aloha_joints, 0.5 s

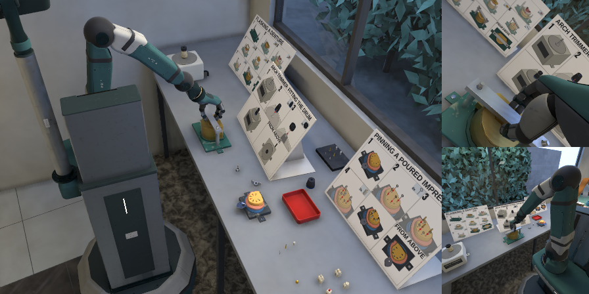R joints 89 1 137 5 1, 84 -421 900, 1 1 -100, 1 -100 -1, 30, tips 15 24 124, 21 68 125, 4 68 125. Torso joints 527. Base. Camera -1224 29 1940, 71 -27 -66, -35 -94 0
[1.550, 0.024, 2.392, 0.086, 0.014, 0.31, 0.015, 0.024, 0.124, 0.021, 0.068, 0.125, 0.004, 0.068, 0.125, 0.527, 0.000, 0.000, 0.000]

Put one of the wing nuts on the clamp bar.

[1.554, -0.011, 2.379, 0.131, 0.009, 0.47, 0.015, 0.016, 0.124, 0.021, 0.078, 0.125, 0.004, 0.077, 0.125, 0.527, 0.000, 0.000, 0.000]
